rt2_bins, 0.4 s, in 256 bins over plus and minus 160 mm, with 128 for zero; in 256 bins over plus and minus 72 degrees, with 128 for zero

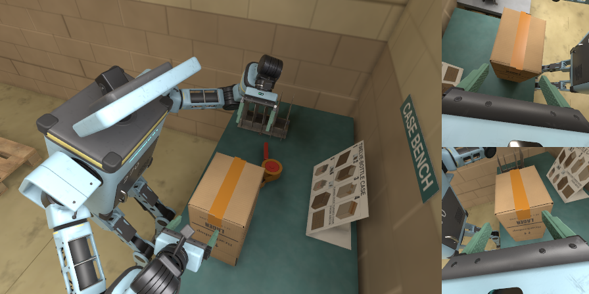R 439 -197 424, 0 87 -50, 100 0 -1, 100. L 471 218 477, 0 -67 -74, -100 0 1, 100. Base. Camera 595 -479 1070, -23 66 -72, 93 36 4

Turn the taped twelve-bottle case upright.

0 141 147 71 151 128 136 23 124 128 73 102 128 128 23 128 128 128
